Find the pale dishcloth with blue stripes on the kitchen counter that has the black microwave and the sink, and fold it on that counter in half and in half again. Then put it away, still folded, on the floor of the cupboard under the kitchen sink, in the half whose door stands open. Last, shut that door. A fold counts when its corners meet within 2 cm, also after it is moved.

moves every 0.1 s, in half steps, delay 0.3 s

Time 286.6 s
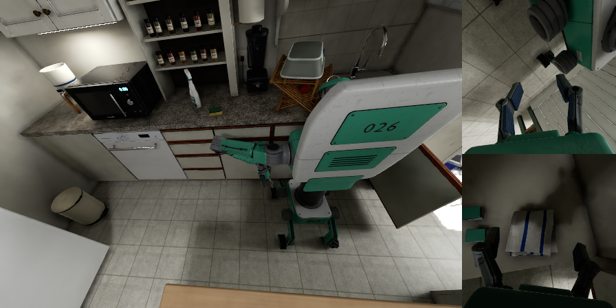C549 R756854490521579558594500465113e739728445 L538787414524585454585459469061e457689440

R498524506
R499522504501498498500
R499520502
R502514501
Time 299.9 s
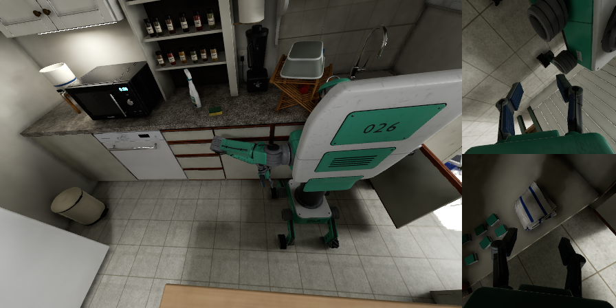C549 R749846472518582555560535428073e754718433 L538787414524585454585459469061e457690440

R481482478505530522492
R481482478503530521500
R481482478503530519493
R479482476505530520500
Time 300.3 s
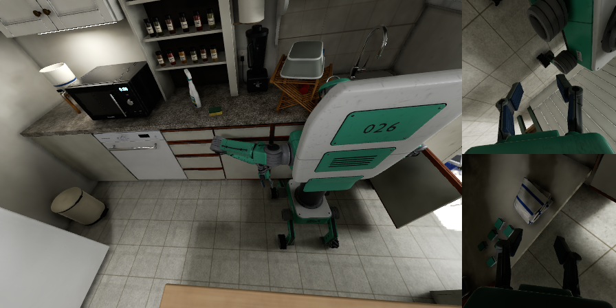C549 R745842467517583553536545418057e757716429 L538787414524585454585459469061e457690440

R481480477505530522492
R481482478503530521500
R482482481503530521496
R482486481504526518500
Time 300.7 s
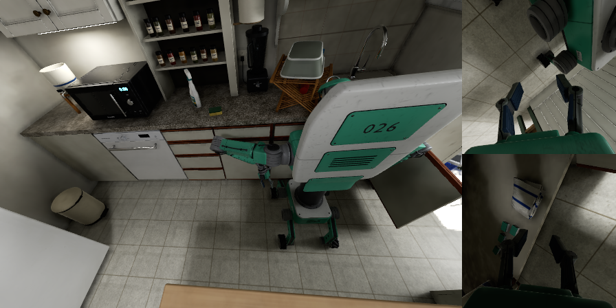C549 R741839462516584551510550414042e760714425 L538787414524585454585459469061e457690440

R488488484503518513500
R493492494502510507500
hold
hold
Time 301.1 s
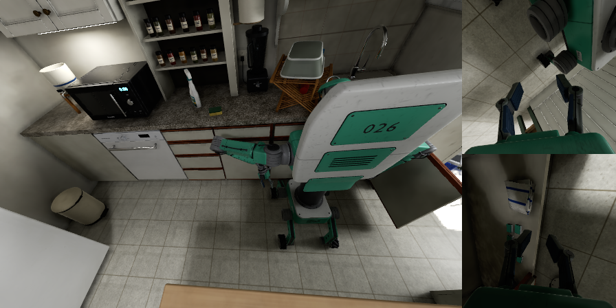C549 R737836459514585550486552415029e762712422 L538787414524585454585459469061e457690440

hold
R501494498 L500496500
R501488498e502492492 L500490500e501490502
R500478500e500482494 L501480498e501480502
R500470500e499472498 L499470498e502470501
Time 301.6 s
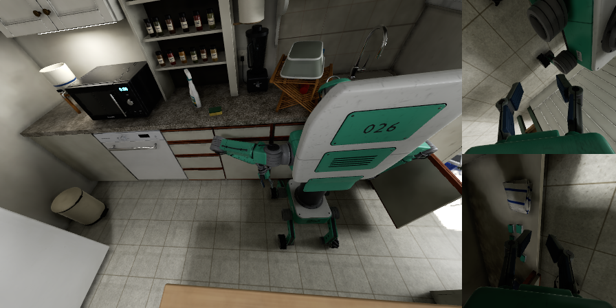C549 R736835457513585550479552417029e762712421 L538787414524585454585459469061e457690440

R500462500e499464502 L498462499e500462500
R498452499e502456501 L498454499e498458499
R500444500e505450497 L500446500e497454495
R500446500e503452497 L501448498e499454498
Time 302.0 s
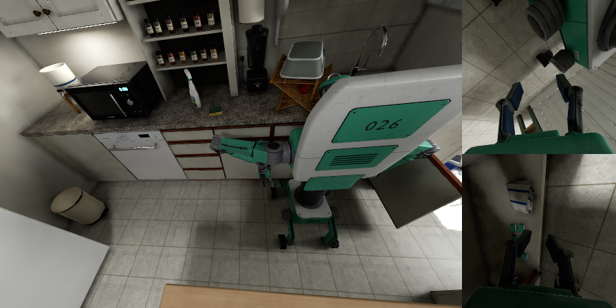C549 R736832457513585550479552417029e762708420 L538783414524585454585459469061e457686440

R500450500e502454499 L501452498e500454500
R498456499e499460502 L501458498e501458502
R500458500e499460502 L500458500e501460502
R500460500e499462502 L498460499e501460502
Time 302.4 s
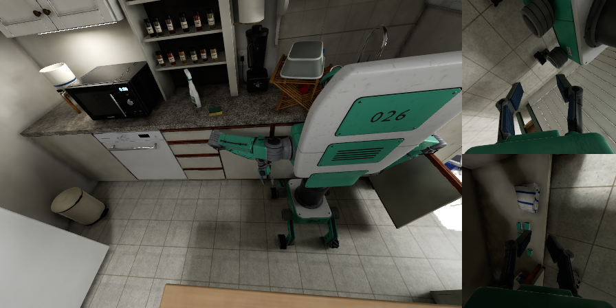C549 R736821457513585550479552417029e763698420 L538773414524585454585459469061e456676439

R501458498e500462500 L498460499e500462500
R501460498e500462500 L501460498e500462500
R500460500e498462499 L501460498e501462502
R498456499e499458502 L501458498e501458502
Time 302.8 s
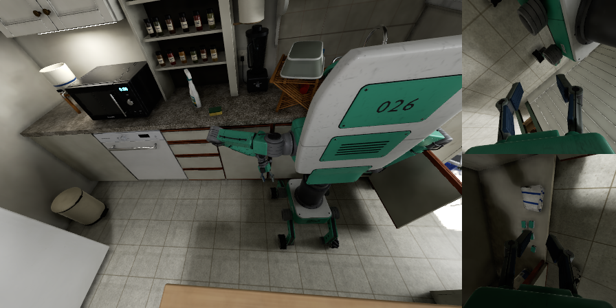C549 R736813457513585550479552417029e763689420 L538764414524585454585459469061e457667440

R498452499e500456500 L498454499e500456500
R500454500e500456500 L498456499e500456500
R501454498e500456500 L499456498e501456502
R500454500e499456502 L501456498e501458502
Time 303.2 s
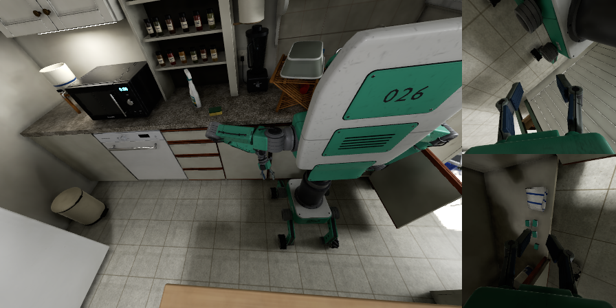C549 R736804457513585550479552417029e763681420 L538756414524585454585459469061e457659440

R500452500e499456502 L500454500e500456500
R498452499e500456500 L501452498e500456500
R499454498e500458500 L499454498e499456502
R501458498e500460500 L499458498e501460502
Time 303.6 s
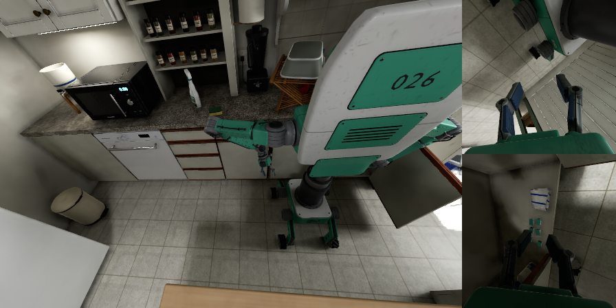C549 R736795457513585550479552417029e763671420 L538746414524585454585459469061e457649440

R500458500e500460500 L500460500e501462502
R500458500e499460502 L500460500e501460502
R500456500e499460502 L499458498e500460500
R498458499e500460500 L499458498e500460500
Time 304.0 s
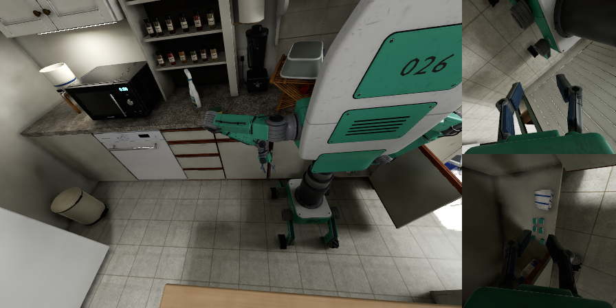C549 R736786457513585550479552417029e763662420 L538737414524585454585459469061e457640440

R499462498e498464501 L501462498e501462502
R501470498e495470503 L500470500e506466508
R500478500e495478503 L498480499e505476505
hold
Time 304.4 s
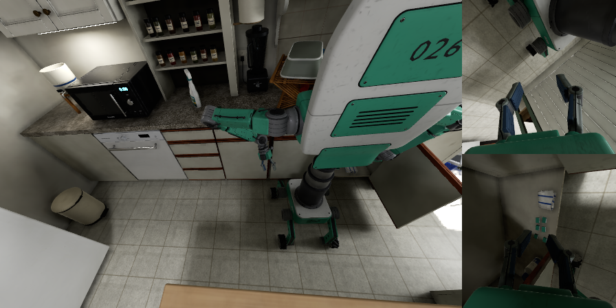C549 R736777457513585550479552417029e763654420 L538729414524585454585459469061e457632439

hold
hold
L501496498
hold
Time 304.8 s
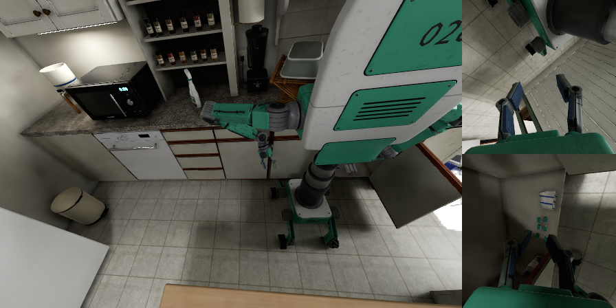C549 R736773457513585550479552417029e762649420 L538725414524585454585459469061e457627440

R501494498500500500497
R504482486498498501500
R507464473493496502492
R514444456487494501500
R518430445483492502489
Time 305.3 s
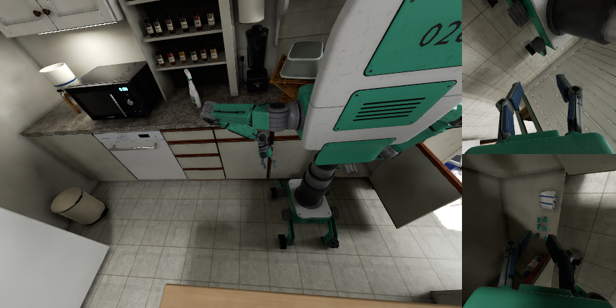C549 R736773457513586550479552417029e762649420 L538725414524585454585459469061e457627440

R520422439482490504500
R521420437482490504494
R519422437482490504500
R519422437482490504497
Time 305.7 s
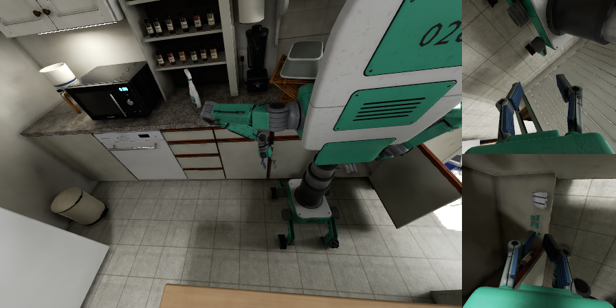C549 R739763449510590543482544412016e768638414 L538724414524585454585459469061e457627440

R521422437482490504500
R521422437482492504495
R524424438482492504500e491414440
R529426437483490502500
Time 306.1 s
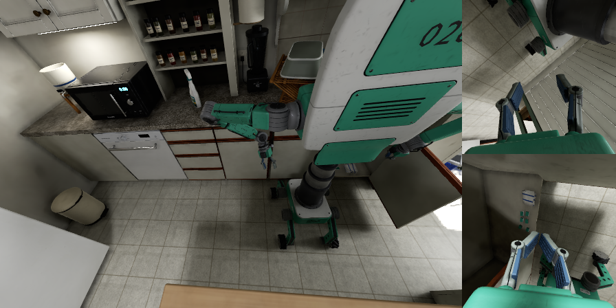C549 R744745434505595530488530406004e772619399 L538724414524585454585459469061e457627440

R536432435483492502500
R542438434485498500500
R549444432487500501500
R553446433489500501500
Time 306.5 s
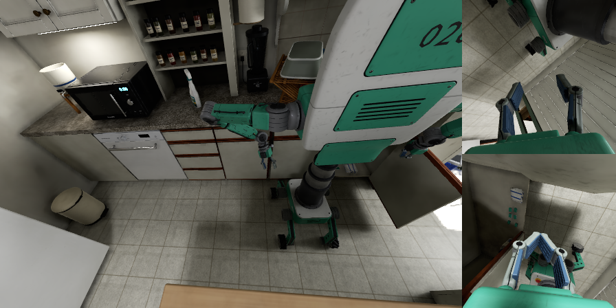C549 R748731422501598519493520402000e771601385 L538724414524585454585459469061e457627440

R555446432489500501500
R555446432488500499500
R558452435488500499500
R563458440489500501500
